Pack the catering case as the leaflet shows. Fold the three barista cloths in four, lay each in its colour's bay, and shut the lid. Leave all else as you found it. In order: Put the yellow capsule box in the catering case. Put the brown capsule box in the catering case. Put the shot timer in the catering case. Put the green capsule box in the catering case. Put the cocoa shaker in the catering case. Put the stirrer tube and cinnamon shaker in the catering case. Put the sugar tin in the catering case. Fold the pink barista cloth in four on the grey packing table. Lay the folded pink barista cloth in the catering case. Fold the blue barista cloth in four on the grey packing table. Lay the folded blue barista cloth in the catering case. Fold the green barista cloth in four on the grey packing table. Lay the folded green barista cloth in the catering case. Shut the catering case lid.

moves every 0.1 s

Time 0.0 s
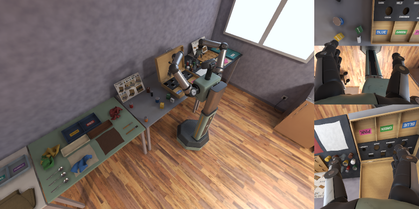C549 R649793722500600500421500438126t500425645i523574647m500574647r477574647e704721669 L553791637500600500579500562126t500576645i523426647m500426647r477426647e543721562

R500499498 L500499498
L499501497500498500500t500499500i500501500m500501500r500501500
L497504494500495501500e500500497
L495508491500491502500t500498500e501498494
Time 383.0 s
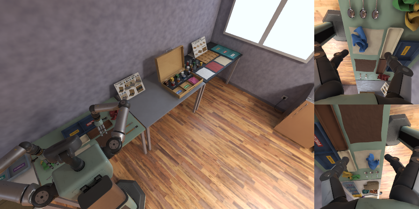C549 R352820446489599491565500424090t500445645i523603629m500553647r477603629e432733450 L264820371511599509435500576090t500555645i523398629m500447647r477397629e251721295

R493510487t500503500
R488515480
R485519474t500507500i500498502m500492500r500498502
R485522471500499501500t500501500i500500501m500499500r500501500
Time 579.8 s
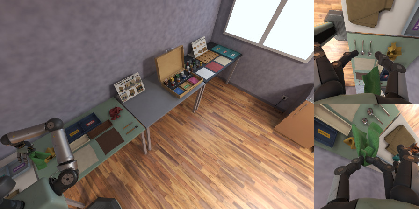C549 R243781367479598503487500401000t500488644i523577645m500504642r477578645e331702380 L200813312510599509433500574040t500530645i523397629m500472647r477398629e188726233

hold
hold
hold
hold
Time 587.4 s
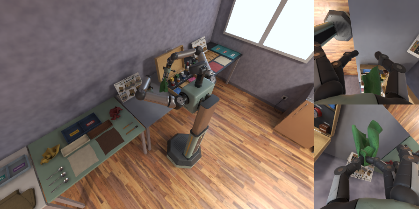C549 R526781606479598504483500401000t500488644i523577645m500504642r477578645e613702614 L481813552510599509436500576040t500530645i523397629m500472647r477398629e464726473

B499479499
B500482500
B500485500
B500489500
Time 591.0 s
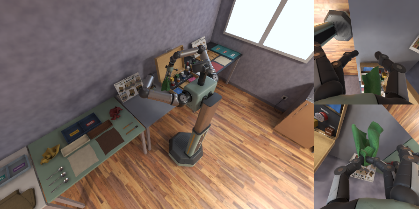C549 R533781612479598504483500401000t500488644i523577645m500504642r477578645e622702621 L488813558511599509436500577040t500530645i523397629m500472647r477398629e472726480

hold
hold
hold
hold
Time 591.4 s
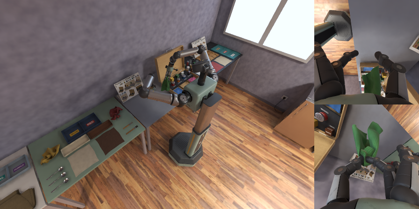C549 R533781612479598504483500401000t500488644i523577645m500504642r477578645e622702621 L488813558511599509436500577040t500530645i523397629m500472647r477398629e472726480

hold
hold
hold
hold
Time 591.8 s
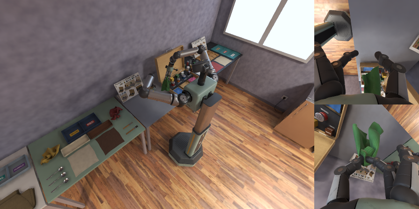C549 R533781612479598504483500401000t500488644i523577645m500504642r477578645e622702621 L488813558511599509436500577040t500530645i523397629m500472647r477398629e472726480

hold
hold
hold
hold
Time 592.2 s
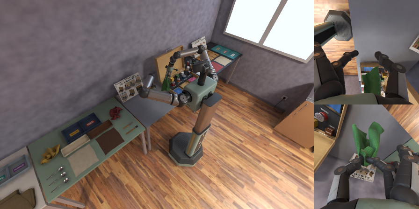C549 R533781612479598504483500401000t500488644i523577645m500504642r477578645e622702621 L488813558511599509436500577040t500530645i523397629m500472647r477398629e472726480

hold
hold
hold
hold
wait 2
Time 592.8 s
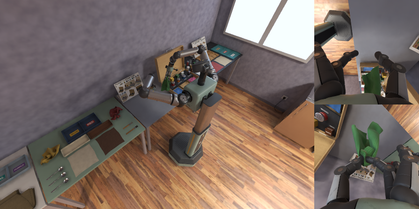C549 R533781612479598504483500401000t500488644i523577645m500504642r477578645e622702621 L488813558511599509436500577040t500530645i523397629m500472647r477398629e472726480

L503502500502498499500
L504506501505496497500
L505510501508494494500
L505513502511492493500
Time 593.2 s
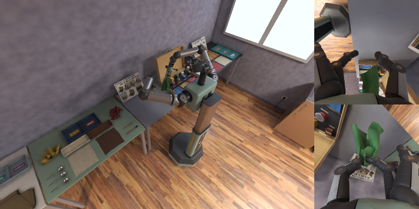C549 R533781612479598504483500401000t500488644i523577645m500504642r477578645e622702621 L489816559515598516431498573040t500530645i523397629m500472647r477398629e471730475

L505514503512491492500
L506513503512491492500
L508513502512491492500
L508513502512491492500
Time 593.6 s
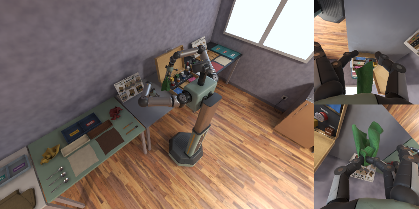C549 R533781611479598504483500401000t500488644i523577645m500504642r477578645e622702621 L491822561522591536422495562040t500530645i523397629m500472647r477398629e471739462

L508514503512491492500
L507515504512491492500
L507515503512491492500
L507514502512491492500
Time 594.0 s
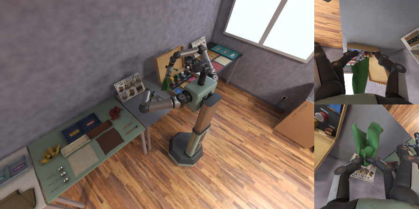C549 R533781611479598504483500401000t500488644i523577645m500504642r477578645e622702621 L494829563526580554413495550040t500530645i523397629m500472647r477398629e473748452

L507514502512491493500
L508514503512491493500
L508514504512491492500
L508515505512491492500
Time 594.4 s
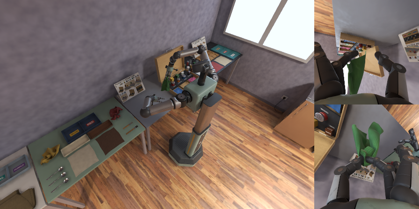C549 R533781611479598504483500401000t500488644i523577645m500504642r477578645e622702621 L496835565526566571407497536040t500530645i523397629m500472647r477398629e475754445

L509515506512492494500
L511513507514492496500
L513511509515492498500
L513510511515493499500t500501500m500499500e497519515
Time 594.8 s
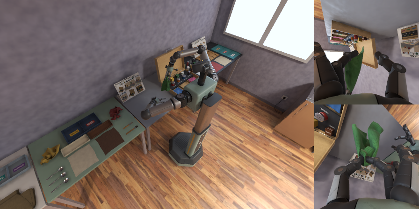C549 R533781611479598504483500401000t500488644i523577645m500504642r477578645e621702621 L500841569520549585403498524040t500530645i523397629m500472647r477398629e476761445

L513509512515493500500
L513509513515492500500
L514510512516492499500
L513511512515493499500t500501500
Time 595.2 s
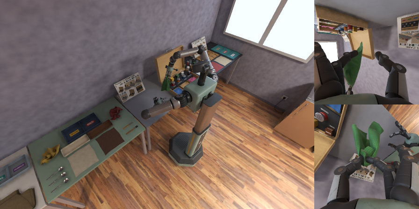C549 R533781612479598504483500401000t500488644i523577645m500504642r477578645e622702620 L504844574510529595401495512042t500530645i523397629m500471647r477398629e475772454

L513511512515493500500
L513510513516492500500m500499500
L513510513516492499500
L514511513515492499500
